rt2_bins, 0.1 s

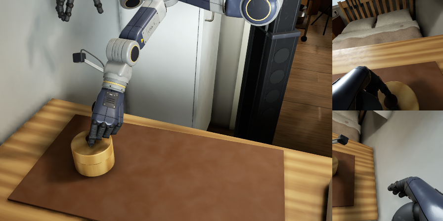R 553 8 311, 2 7 -100, 90 44 5, 96, tips 15 -12 123, 21 106 124, 4 106 125, -13 107 122, -28 104 102. L 586 333 98, 37 -7 -93, -19 -98 0, 12, tips 16 -28 124, 16 -64 125, 7 -45 63, -10 -43 56, -22 -42 51. Camera 583 1025 676, -22 -78 -59, -96 27 0

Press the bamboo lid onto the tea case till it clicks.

0 128 128 128 128 128 128 0 128 128 128 128 128 128 128 128 128 128 128 128 128 128 128 128 128 128 128 128 128 255 128 128 128 128 128 128 128 128 128 128 128 128 128 128 128
